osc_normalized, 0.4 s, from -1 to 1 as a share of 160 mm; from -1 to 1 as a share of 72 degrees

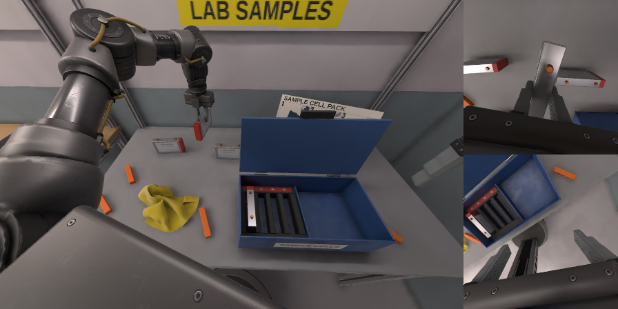R 374 -266 1206, 0 0 -100, 0 -100 0, 110. L 631 374 1019, 0 1 -100, 14 -99 -1, 27. Base. Head 22 47. Camera 126 29 1417, 63 25 -73, 37 -93 0

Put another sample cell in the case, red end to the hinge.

[0.000, 0.000, 0.000, 0.000, 0.000, 0.000, -1.00, -0.642, -0.183, 0.020, -0.001, 0.004, -0.483, 0.78, 0.000, 0.000, 0.000, 0.000, 0.000]
